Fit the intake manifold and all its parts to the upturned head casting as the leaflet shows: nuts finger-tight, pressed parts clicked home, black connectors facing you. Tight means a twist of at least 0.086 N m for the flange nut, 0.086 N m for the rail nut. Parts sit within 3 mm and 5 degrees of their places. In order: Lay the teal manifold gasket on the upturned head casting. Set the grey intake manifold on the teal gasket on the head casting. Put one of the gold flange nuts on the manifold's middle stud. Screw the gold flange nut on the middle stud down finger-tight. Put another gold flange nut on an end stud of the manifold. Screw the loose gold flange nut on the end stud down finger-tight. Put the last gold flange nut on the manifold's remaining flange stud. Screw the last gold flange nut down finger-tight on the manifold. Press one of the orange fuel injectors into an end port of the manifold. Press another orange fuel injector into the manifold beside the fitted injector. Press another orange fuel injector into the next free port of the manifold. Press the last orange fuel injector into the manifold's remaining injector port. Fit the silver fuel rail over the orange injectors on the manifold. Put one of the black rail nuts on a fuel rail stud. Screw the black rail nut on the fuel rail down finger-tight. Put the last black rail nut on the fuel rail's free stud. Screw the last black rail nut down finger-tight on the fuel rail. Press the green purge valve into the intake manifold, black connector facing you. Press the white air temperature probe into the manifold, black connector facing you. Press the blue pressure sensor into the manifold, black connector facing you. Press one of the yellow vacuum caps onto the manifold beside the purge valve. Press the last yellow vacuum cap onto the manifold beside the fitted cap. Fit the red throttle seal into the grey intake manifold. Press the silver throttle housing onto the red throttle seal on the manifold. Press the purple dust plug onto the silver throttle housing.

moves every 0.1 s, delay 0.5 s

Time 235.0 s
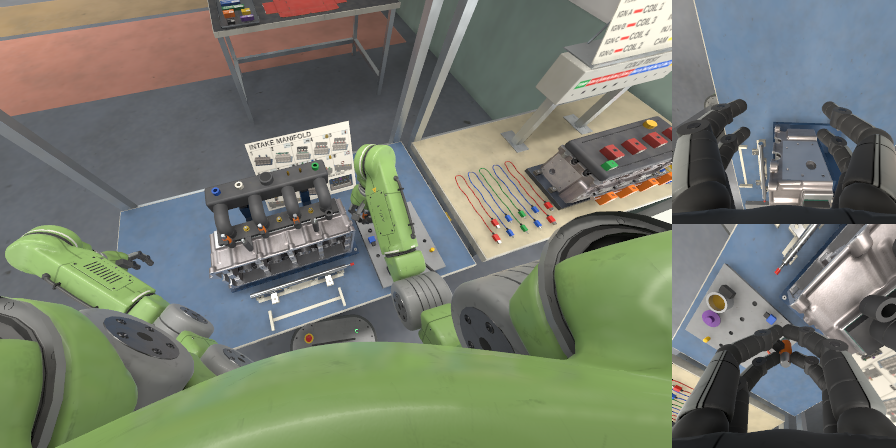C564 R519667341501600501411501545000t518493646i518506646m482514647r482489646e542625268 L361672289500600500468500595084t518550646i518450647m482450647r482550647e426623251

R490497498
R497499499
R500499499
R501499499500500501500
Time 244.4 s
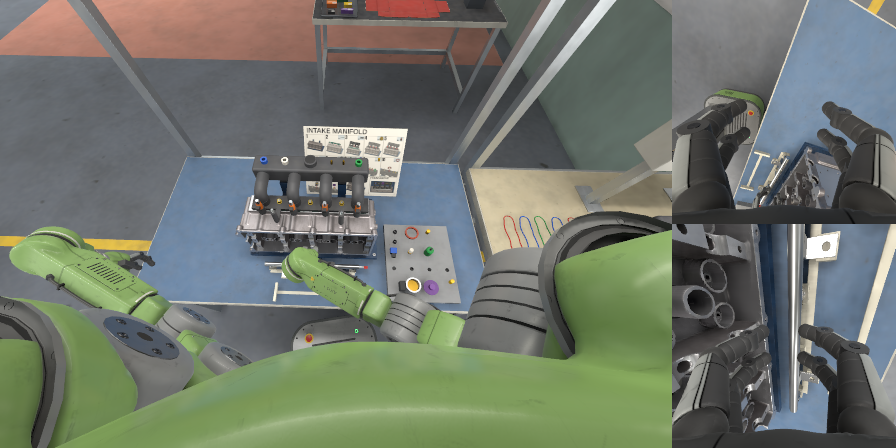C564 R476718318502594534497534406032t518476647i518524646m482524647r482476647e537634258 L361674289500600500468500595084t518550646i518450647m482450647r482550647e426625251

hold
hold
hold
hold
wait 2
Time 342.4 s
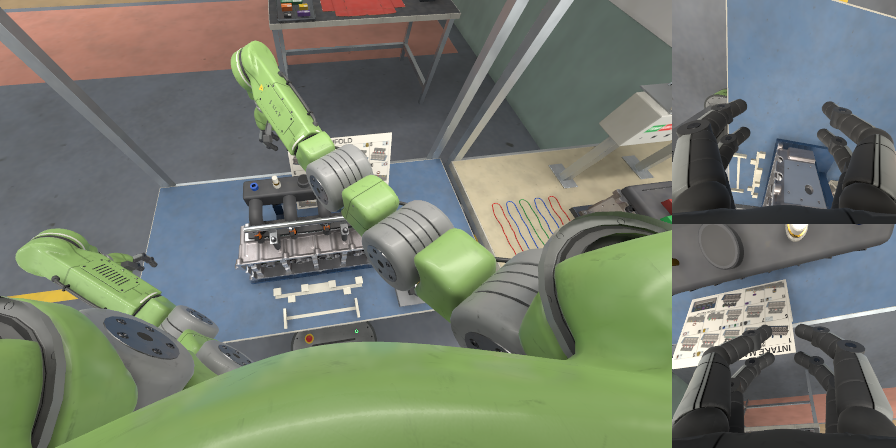C564 R459640387502599516400502503025t518480647i518520647m482520646r482480646e506588311 L363677287501600499468501595084t518550646i518450647m482450647r482550647e431627246

hold
hold
hold
hold
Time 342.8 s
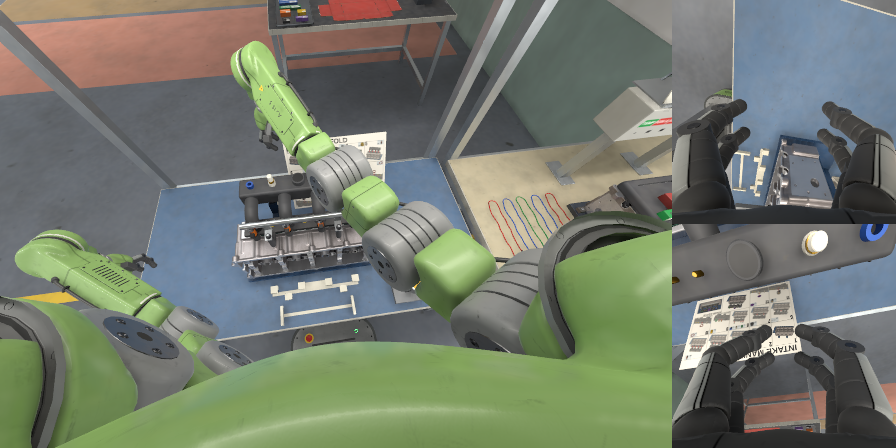C564 R456637389501598518400500503025t518480647i518520647m482520646r482480646e499589318 L360675290500600501467499595084t518550646i518450647m482450647r482550647e424628252

R510497493t500497500i500503500m500504500r500496500
R517498490500499500500t500495500i500505500m500506500r500494500
R530500484500498500500m500505500r500495500
R543499477500498500500
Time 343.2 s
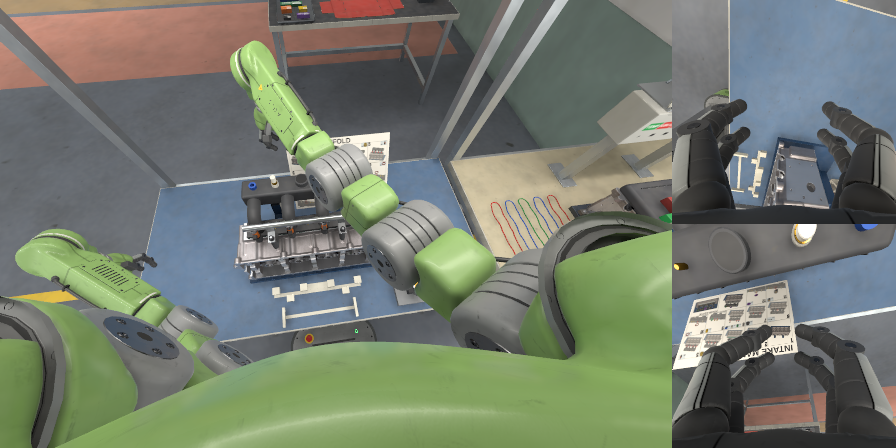C564 R458639388501599517400501503025t518480647i518520647m482520646r482480646e503588314 L362676288501600500468500595084t518550646i518450647m482450647r482550647e428628249

R555497471500498500500
R561496467499497499500
R563497466499497499500
R561498467499497499500
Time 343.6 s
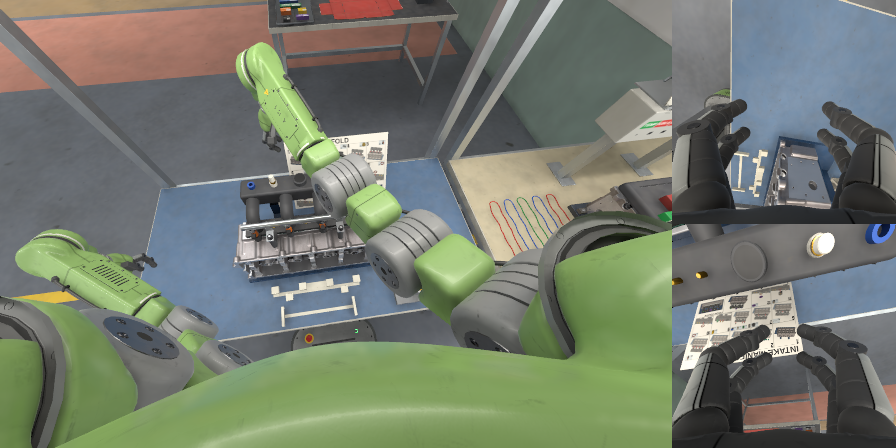C564 R462638386501598518400500502032t518476647i518523647m482524647r482476647e503593314 L361676289500600500467500595084t518550646i518450647m482450647r482550647e426628251

R560501468498497499500
R559506469498497499500
R559513469499497499500
R559518469499497499500
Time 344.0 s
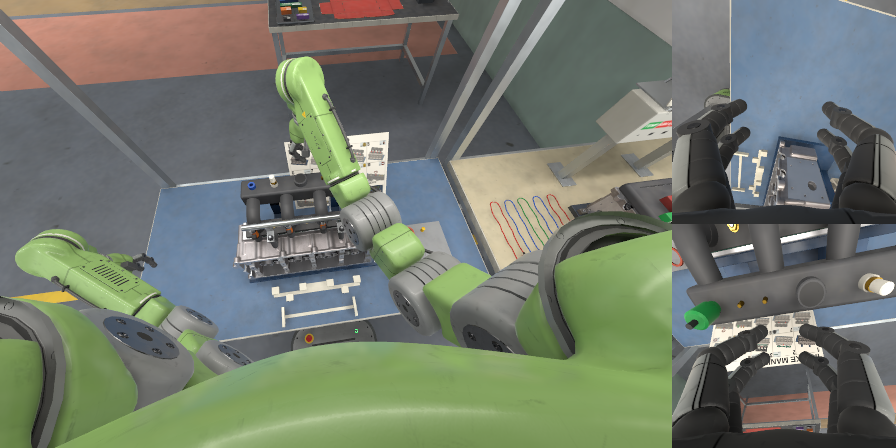C564 R484637374499598519400500498035t518475647i518525647m482526647r482475647e517608303 L361676289501600500468500595084t518550646i518450647m482450647r482550647e427628250

R559522469
R557525470499498499500
R554530471499497499500
R549536473499497499500
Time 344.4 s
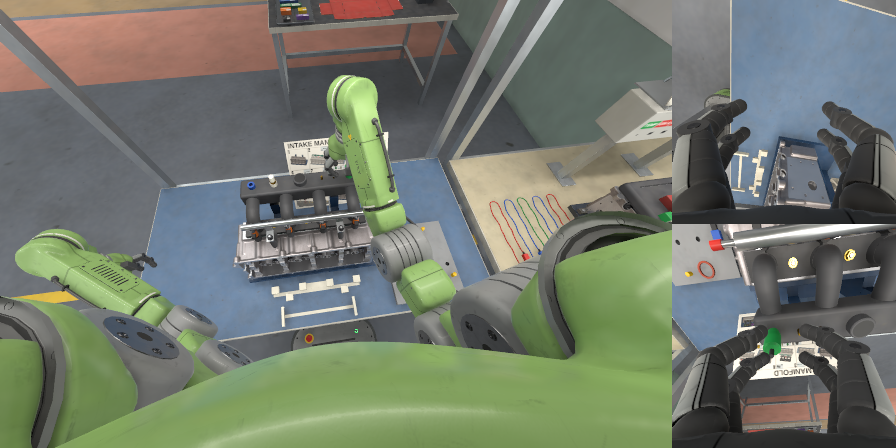C564 R511639360498598519400499493035t518475647i518525647m482526647r482475647e535616285 L361676289501600500468500595084t518550646i518450647m482450647r482550647e426628251

R541545478
R532553483499499499500
R524560487
R518563490500499499500
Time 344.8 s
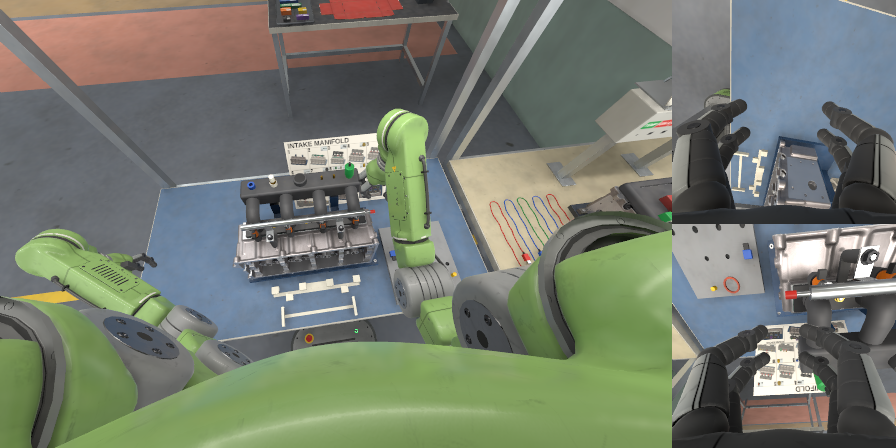C564 R532647349497598519401499490035t518475647i518525647m482526647r482475647e543622273 L360676289501600500468500595084t518550646i518450647m482450647r482550647e426628251

R515564491
R514565491
R512566492501500500500
R511565493
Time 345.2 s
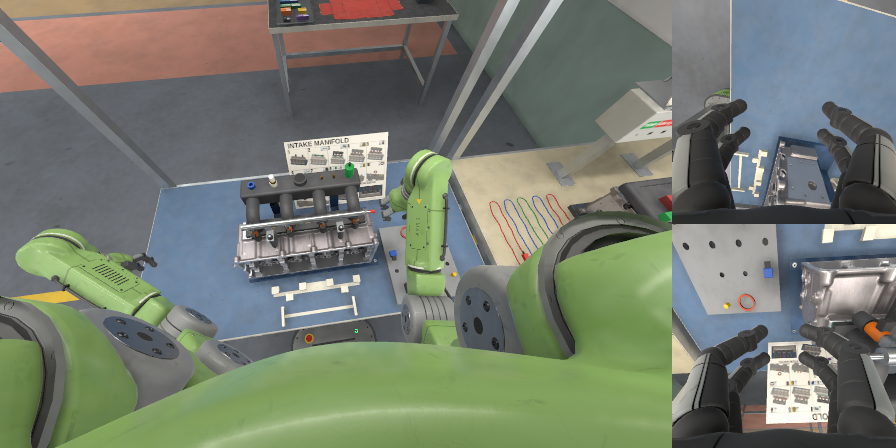C564 R547667341497598517401499487035t518475647i518525647m482526647r482475647e547633260 L360676289500600500468500595084t518550646i518450647m482450647r482550647e426628251

R511561494501499500500
R509554495
R507540496
R504524497
